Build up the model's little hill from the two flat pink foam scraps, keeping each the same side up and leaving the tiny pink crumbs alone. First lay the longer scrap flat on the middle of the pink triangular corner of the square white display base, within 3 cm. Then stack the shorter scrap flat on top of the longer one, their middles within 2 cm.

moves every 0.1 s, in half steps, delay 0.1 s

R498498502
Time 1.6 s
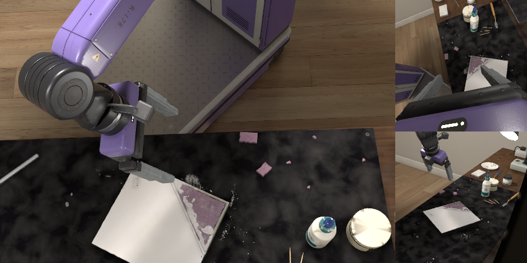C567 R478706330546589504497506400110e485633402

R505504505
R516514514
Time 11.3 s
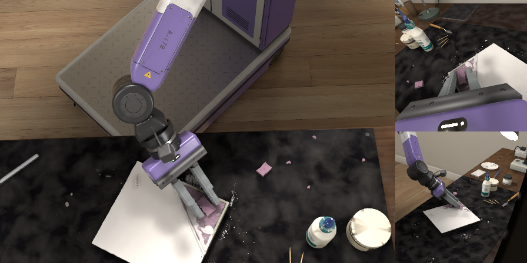C567 R493748313547569445424500435029e494653413

hold
R500496502
R503486504
R509476507
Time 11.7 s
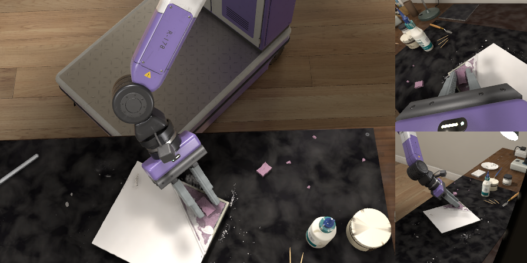C567 R493748313547569445424500436029e494653413

R523470517500498500500e505470521
R539472528500498500517e507470531
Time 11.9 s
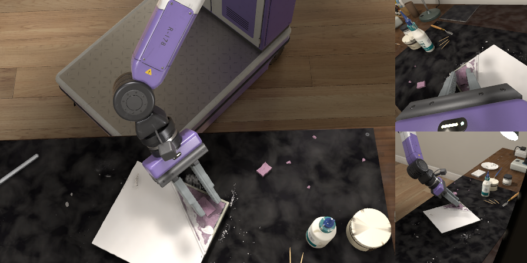C567 R494746313547569445424500435029e494651414

R555478540e512476551
R566486548498498500500e513482561
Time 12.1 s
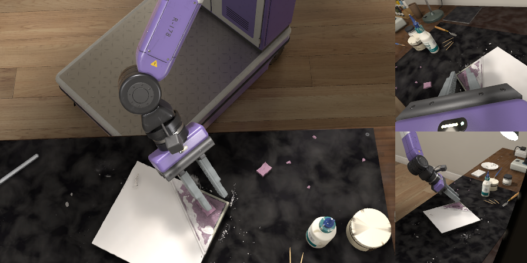C567 R498743316548569445424500435029e495648418

R573494551e512486561
R570500550498498498500e508492553
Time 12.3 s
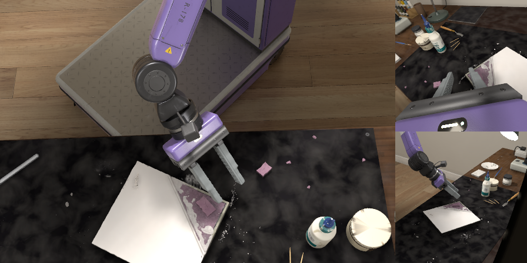C567 R507741322548569445425500434046e497645428

R562508545e508512551
R553514538500498498500e511536555
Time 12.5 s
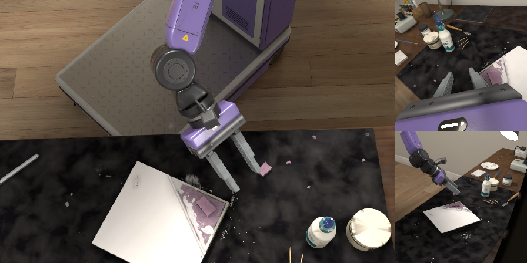C567 R513742326548568445425500434046e498645431

R541520528e509542543
R527522520e504528526
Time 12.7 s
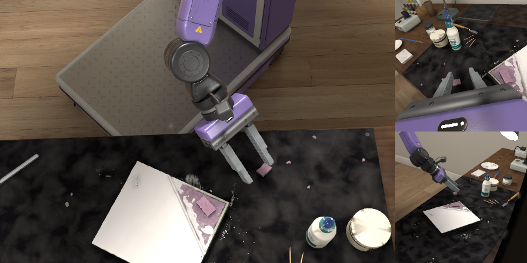C567 R519744331549568446426500433046e499648437

R514522512
R505518505
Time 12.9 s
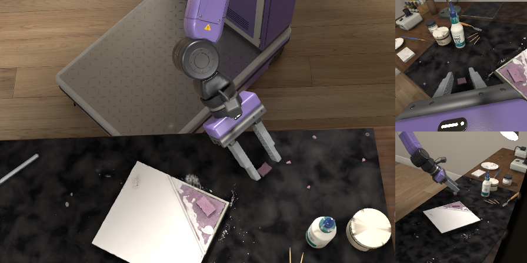C567 R523747333549568446426500433046e499653440

R500508502
hold
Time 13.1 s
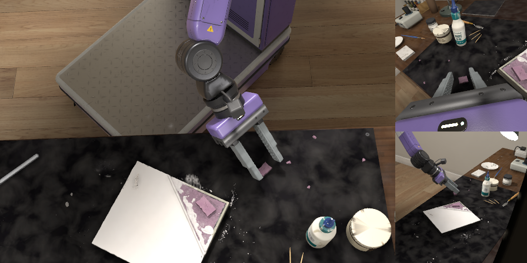C567 R524749333549568446426500433046e499654440

hold
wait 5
R498506500500496500500
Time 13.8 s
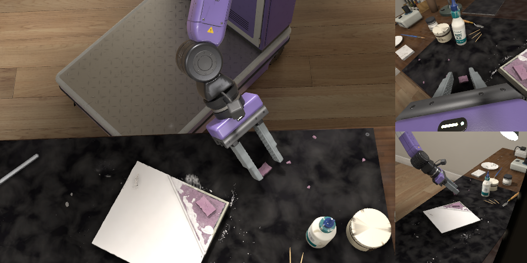C567 R524749333549568446426500433046e499654440

R498516500500494500492
R498516500
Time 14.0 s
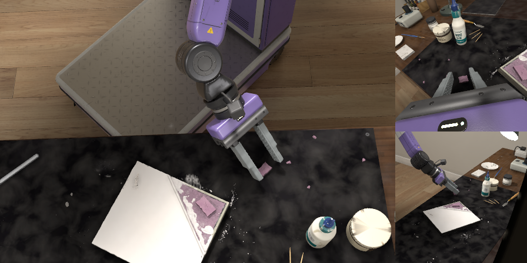C567 R524750333550568446427500432046e499655440

R498510502500498500500
hold
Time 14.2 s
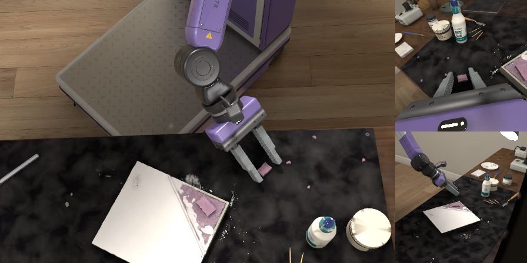C567 R523752333551568447428500431038e499657439

hold
R500498502500500500484
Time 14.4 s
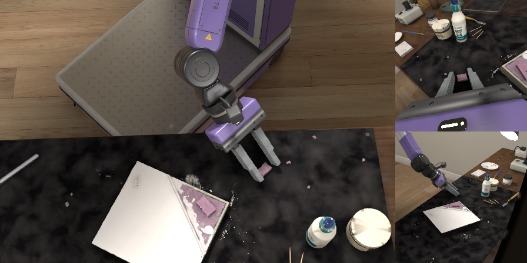C567 R523753333551568447428500431038e499658439

hold
hold
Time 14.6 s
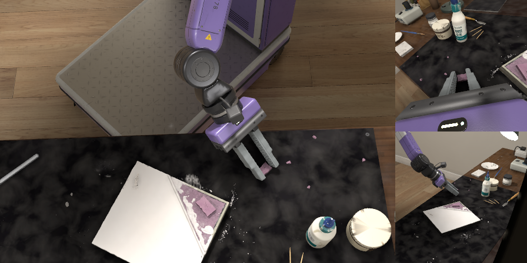C567 R523753333551568447428500431026e499658439

hold
R498496500498500500495
R496484501
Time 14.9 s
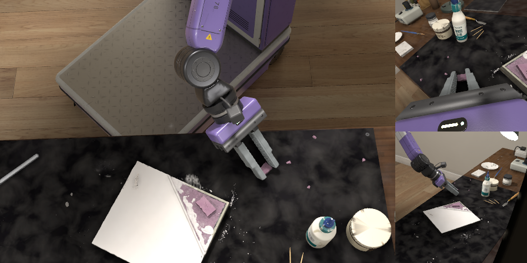C567 R524753333551568447428500431026e499658439

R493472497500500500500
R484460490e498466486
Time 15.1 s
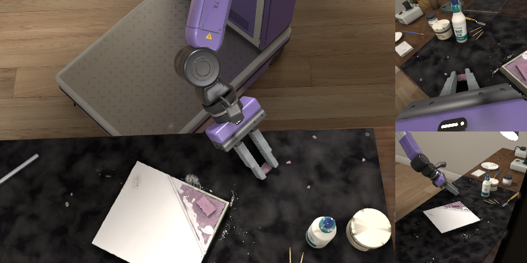C567 R523752333551568447428500431026e500658440

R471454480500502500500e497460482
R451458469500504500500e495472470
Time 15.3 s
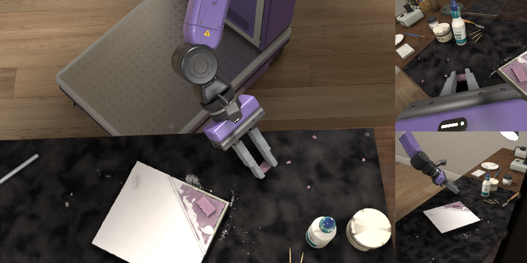C567 R522748332551568447428500431026e499654439

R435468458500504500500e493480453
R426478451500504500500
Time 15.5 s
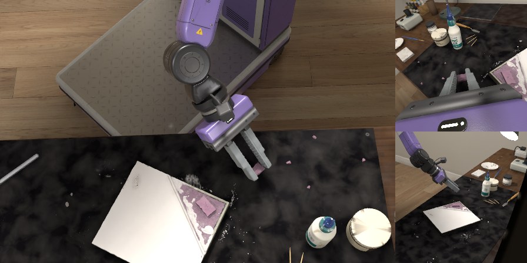C567 R517743329550568446427500432027e499651436

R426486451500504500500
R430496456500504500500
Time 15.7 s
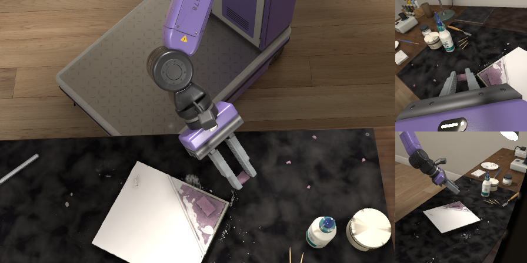C567 R509741323549568445426500433027e498649430

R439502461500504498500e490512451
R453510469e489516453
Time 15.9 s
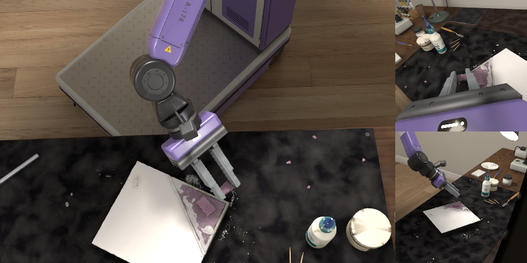C567 R500741317548568444425500434027e496652421

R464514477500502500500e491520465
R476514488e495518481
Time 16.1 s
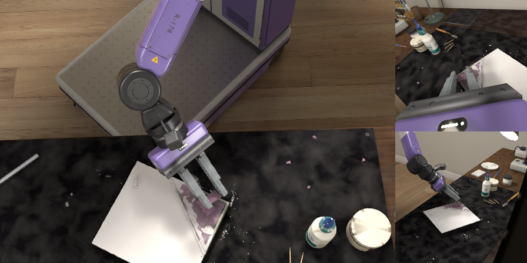C567 R496742315548568444424500435027e496653419

R487512494e500514486
hold
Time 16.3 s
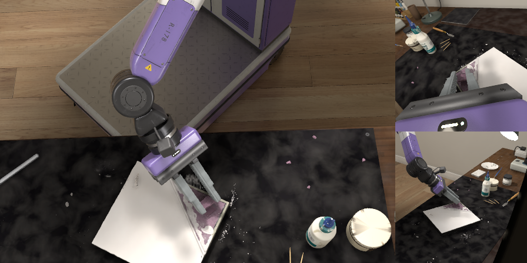C567 R493744313548568444424500435026e495655416

R498502500
hold
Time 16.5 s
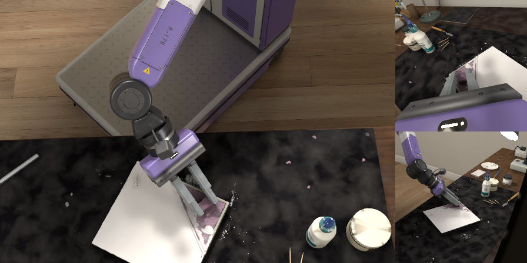C567 R492745312548568444424500435026e495656416

hold
R500500502
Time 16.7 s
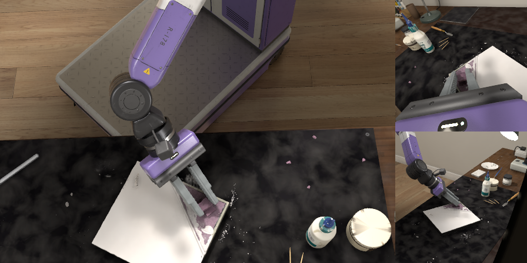C567 R492745312548568444424500435026e495656416

R500506502500500500515
R500504502500500500512
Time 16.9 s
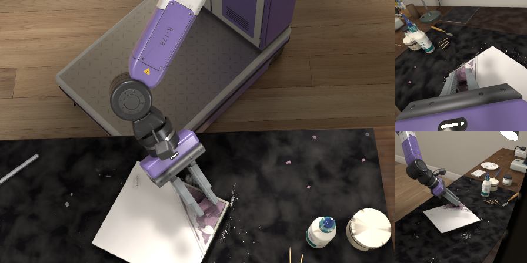C567 R492745312548568444424500435026e495656416

hold
hold
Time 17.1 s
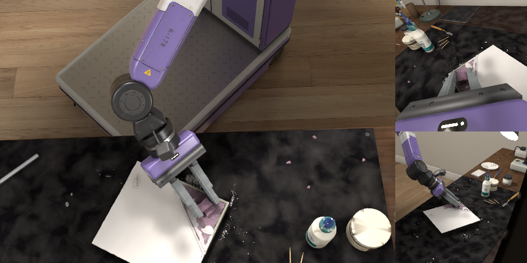C567 R493746312548568444424500435040e495657416

R498496500
R498486502
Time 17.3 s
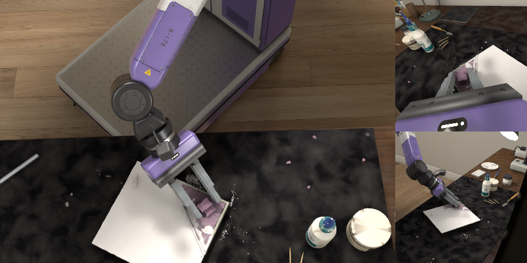C567 R493746313548568444424500435038e495657416

R497472505500500500518
R492460511
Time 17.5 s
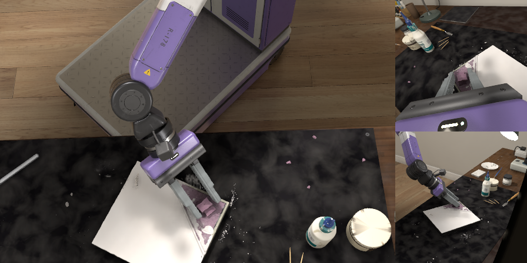C567 R492745313548568444424500435038e495655416

R485452519500500500536
R478448526e500458516
